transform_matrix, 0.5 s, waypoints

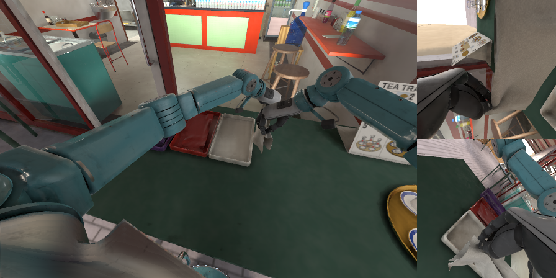R 585 44 167, 13 8 -99, -22 97 5, 0, tips 15 44 122, 23 53 125, 3 55 125. L 765 85 166, 72 16 -67, -23 97 0, 0, tips 12 -48 121, 22 -56 125, 4 -59 125. Base. Head 28 46. Camera 143 38 533, 61 33 -72, 47 -88 0
right matrix: -0.966 -0.221 0.131 0.585 -0.213 0.974 0.076 0.044 -0.144 0.046 -0.988 0.167; gripper: 0.000; thumb: 0.015 0.044 0.122; index: 0.023 0.053 0.125; middle: 0.003 0.055 0.125
left matrix: -0.655 -0.225 0.721 0.765 -0.155 0.974 0.164 0.085 -0.740 -0.004 -0.673 0.166; gripper: 0.000; thumb: 0.012 -0.048 0.121; index: 0.022 -0.056 0.125; middle: 0.004 -0.059 0.125
base: 0.000 0.000 0.000
head: 0.489 0.804

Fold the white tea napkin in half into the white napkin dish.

right matrix: -0.967 -0.221 0.129 0.586 -0.213 0.974 0.070 0.033 -0.141 0.040 -0.989 0.169; thumb: 0.019 0.070 0.109; index: 0.019 0.033 0.115; middle: 0.004 0.043 0.119
left matrix: -0.652 -0.226 0.724 0.768 -0.150 0.974 0.168 0.076 -0.743 0.001 -0.669 0.168; thumb: 0.019 -0.068 0.110; index: 0.019 -0.037 0.117; middle: 0.005 -0.048 0.120
base: 0.000 0.001 0.000
